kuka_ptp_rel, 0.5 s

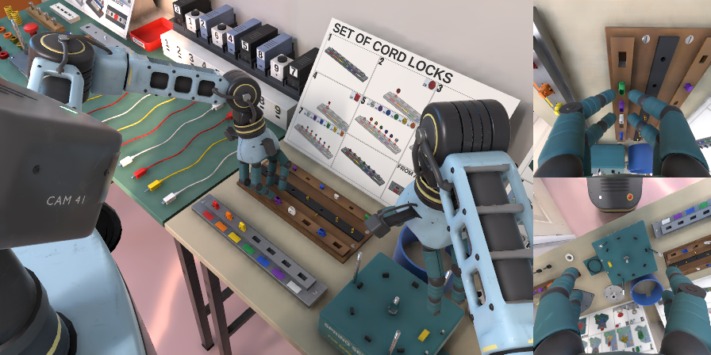R joints 89 1 -73 72 -96 106 161, 471 56 249, 0 0 -100, 0 100 0, 112, tips 19 -66 131, 19 66 131, -19 66 131, -19 -66 131. L joints 49 87 -71 96 -75 59 23, 418 422 44, 13 -32 -94, 93 37 0, 15, tips 18 15 131, 19 -16 131, -19 -16 131, -19 16 131. Torso joints 680. Base. Camera 158 -196 791, 26 63 -73, 92 -40 -2

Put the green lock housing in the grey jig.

L: PTP_REL {A1 -0.41, A2 -0.46, A3 -0.18, A4 -0.48, A5 -0.10, A6 -0.54, A7 -0.24}
L: GRIP(13.7)
L: SET_thumb({thumb_x 0.0, thumb_y -2.6, thumb_z 0.1})
L: SET_index({index_x 0.0, index_y 2.1, index_z 0.0})
L: SET_middle({middle_x 0.0, middle_y 1.6, middle_z 0.0})
L: SET_ring({ring_x 0.0, ring_y -1.6, ring_z 0.0})
